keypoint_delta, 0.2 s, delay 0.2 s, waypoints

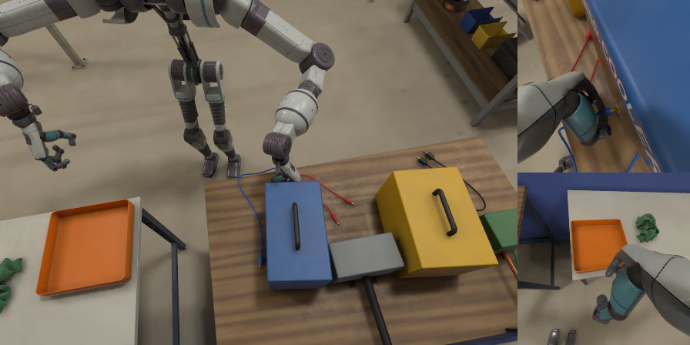R -753 863 562, 38 88 27, -33 41 -85, 30, tips 24 23 134, 24 93 136, 9 54 93. L 21 1100 489, -45 85 -27, -88 -48 -4, 2, tips 25 -42 133, 27 -71 136, 9 -56 78. Base. Camera 1148, -5 88 47, 100 6 0

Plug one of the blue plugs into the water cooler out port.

R500500499 L498500499506503500498498500t503483491i503517490m500500500 B500500500
